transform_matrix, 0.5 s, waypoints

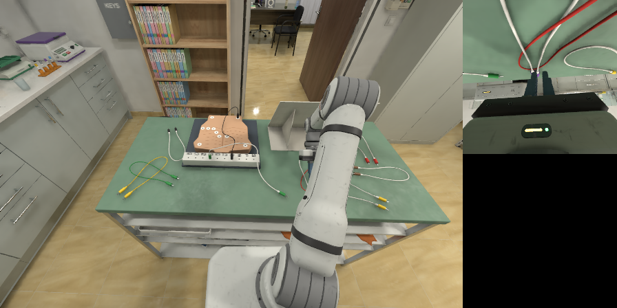R 451 -205 41, -71 0 -71, 0 -100 0, 10. Base. Head 0 48. Camera 3 150 690, 67 0 -74, 0 -100 0
matrix: 0.705 0.002 -0.709 0.451 0.001 -1.000 -0.001 -0.205 -0.709 0.000 -0.705 0.041; gripper: 0.010
base: 0.000 0.000 0.000
head: -0.001 0.838

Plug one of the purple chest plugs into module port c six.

matrix: 0.710 -0.025 -0.703 0.443 -0.015 -1.000 0.020 -0.206 -0.704 -0.004 -0.711 0.019
